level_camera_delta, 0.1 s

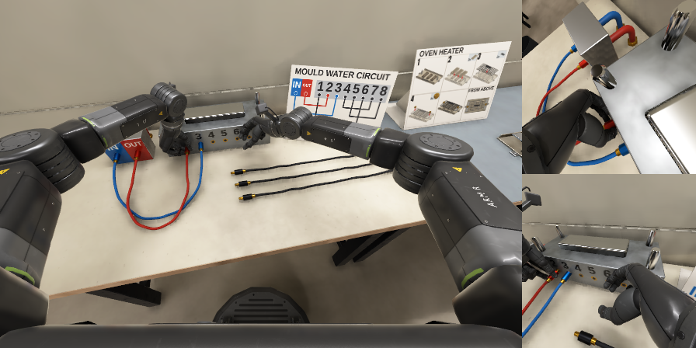R -56 499 528, -63 77 -12, -19 0 98, 34, tips 14 23 125, 24 71 125, 6 72 125, -10 40 66, -21 39 60. L -272 535 525, 37 91 17, 90 -40 18, 13, tips 13 -31 124, 25 -59 126, 6 -60 125, -10 -43 56, -22 -42 51. Base. Head 0 52. Camera 590, 0 79 61, 100 0 0

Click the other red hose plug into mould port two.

R500500500500500500499t500500500i500500500m500500501r500500500l500500500 L501498505500500500487t503482494i498511496m499508497r500500500l501500501 B500500500
